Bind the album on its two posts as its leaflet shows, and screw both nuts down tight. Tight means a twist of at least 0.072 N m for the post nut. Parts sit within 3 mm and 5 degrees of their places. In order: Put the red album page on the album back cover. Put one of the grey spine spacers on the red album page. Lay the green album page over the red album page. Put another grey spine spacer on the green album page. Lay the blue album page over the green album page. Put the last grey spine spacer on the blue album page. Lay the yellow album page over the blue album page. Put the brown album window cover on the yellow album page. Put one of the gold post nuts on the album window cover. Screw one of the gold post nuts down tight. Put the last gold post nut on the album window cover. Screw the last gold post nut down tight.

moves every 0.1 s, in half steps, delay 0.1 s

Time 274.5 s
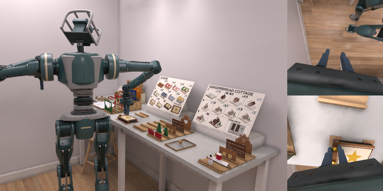C512 R467637720500600500579500439018e521537693 L310583687501600499540499409036e263550633

R500502500500524500500
R500502500500514500500
hold
hold
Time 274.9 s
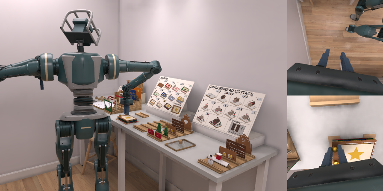C512 R468637720500600500571500429018e521537693 L310583687501600499540499409036e263550633

R500502500500500500500
R500502500500518500500
R500502500500544500500
R500502500500558500500
R500502500500560500500
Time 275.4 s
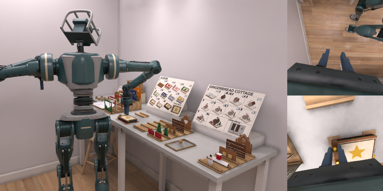C512 R468637720500600500554500416018e521537694 L310583687501600499540499409036e263550633

R500502500500560500500
R500502500500560500500
R500502500500540500500
R500502500500516500500
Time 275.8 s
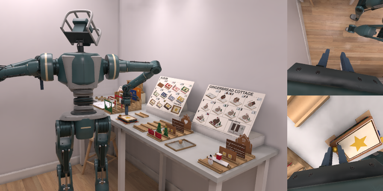C512 R468637719500600500516500401018e521537694 L310583687501600499540499409036e263550633

hold
hold
R500500500500500500514
R500500500500500500511
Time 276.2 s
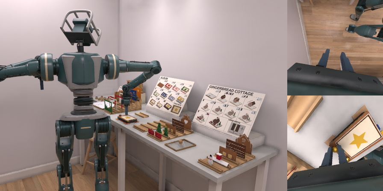C512 R468637719500600500509500400018e521537694 L310583687501600499540499409036e263550633

hold
hold
hold
hold
R500500500500480500500
